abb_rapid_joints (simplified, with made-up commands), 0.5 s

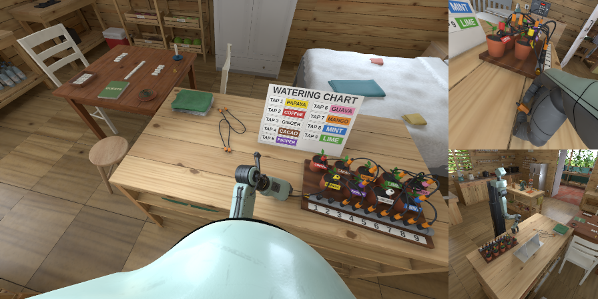R joints -3 -3 119 -41 -100 91, 506 -119 820, 34 -5 -94, -10 -100 2, 12, tips 22 35 129, 24 78 131, 8 53 89, -14 48 80. Torso joints 602. Base. Camera 102 18 1575, 59 15 -79, 25 -97 0
MoveAbsJ [-2.7,-2.6,119.2,-41.0,-99.7,91.4], v10, fine, tool0;
g_MoveTo 11.6;
Set_thumb [22.3,34.6,129.1];
Set_index [23.7,78.0,130.9];
Set_middle [7.9,52.6,89.5];
Set_ring [-13.6,48.4,79.6];
Set_torso [602.1];
Set_base [0.0,0.0,0.0];

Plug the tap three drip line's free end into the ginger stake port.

MoveAbsJ [-3.7,-2.1,117.8,-42.0,-101.1,94.5], v20, fine, tool0;
Set_index [23.7,78.1,131.0];
Set_middle [7.9,52.5,89.6];
Set_ring [-13.6,48.4,79.0];
Set_base [-0.1,0.0,0.0];
